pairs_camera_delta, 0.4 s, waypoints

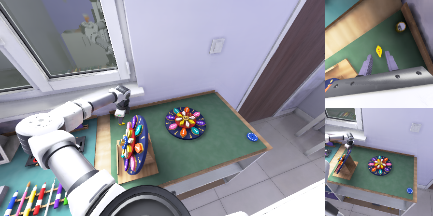R -259 73 808, -25 68 69, 2 -71 70, 36. Base. Camera 1437, 0 -71 -71

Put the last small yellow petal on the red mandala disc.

position x=-12 y=+23 z=+26 rotation rx=-0.1 ry=+0.7 rz=+0.7 grip=-6 | base forward=+0 left=+0 turn_left=+0.0
